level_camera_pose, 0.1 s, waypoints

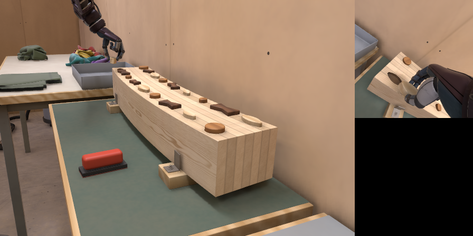R -248 165 1269, -1 100 -1, 98 1 19, 20, tips 12 22 104, 20 54 106, 5 55 105, -8 36 47, -18 35 43. Base. Camera 1126, 0 31 95, 100 -1 0
R438541567499600499598501519020t500500500i500500500m500500500r500500500l500500500 B500500500

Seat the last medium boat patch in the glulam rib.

R441541573500600499599501513004t502514496i499492497m499493497l501499501
